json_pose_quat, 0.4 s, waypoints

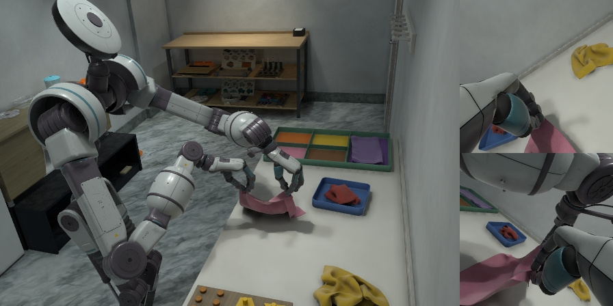R 560 38 175, 37 6 -93, 92 14 37, 0, tips 21 52 150, 29 71 153, 7 72 153. L 726 29 177, -1 0 -100, -100 10 1, 0, tips 19 -57 151, 31 -60 152, 6 -69 154. Base. Camera 842 -1306 1024, -21 87 -45, 98 20 -7
{"right": {"position": [0.560, 0.038, 0.175], "rotation": [0.122, 0.641, 0.744, 0.146], "gripper": 0.000, "thumb": [0.021, 0.052, 0.150], "index": [0.029, 0.071, 0.153], "middle": [0.007, 0.072, 0.153]}, "left": {"position": [0.726, 0.029, 0.177], "rotation": [0.001, 0.672, -0.741, -0.003], "gripper": 0.000, "thumb": [0.019, -0.057, 0.151], "index": [0.031, -0.060, 0.152], "middle": [0.006, -0.069, 0.154]}, "base": [0.000, 0.000, 0.000]}

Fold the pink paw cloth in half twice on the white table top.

{"right": {"position": [0.556, 0.002, 0.142], "rotation": [0.115, 0.645, 0.744, 0.131], "thumb": [0.025, 0.074, 0.141], "index": [0.029, 0.054, 0.146], "middle": [0.006, 0.064, 0.150]}, "left": {"position": [0.724, -0.008, 0.143], "rotation": [0.000, 0.668, -0.744, 0.002], "thumb": [0.025, -0.079, 0.140], "index": [0.028, -0.047, 0.146], "middle": [0.007, -0.058, 0.150]}}
